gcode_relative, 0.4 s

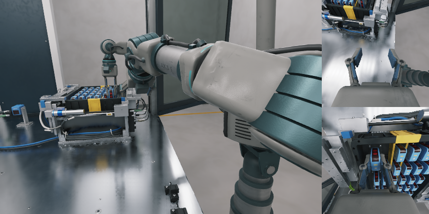R 581 -368 228, 2 0 -100, 100 1 2, 21. L 459 -35 293, 10 -81 -57, -99 -12 0, 70. Base. Camera 465 558 413, -14 -95 -28, -99 15 -1

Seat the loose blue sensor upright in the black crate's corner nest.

T1 G91 G1 X0.2 Y-0.4 Z-16.5 A0.0 B0.0 C0.0 S0.0
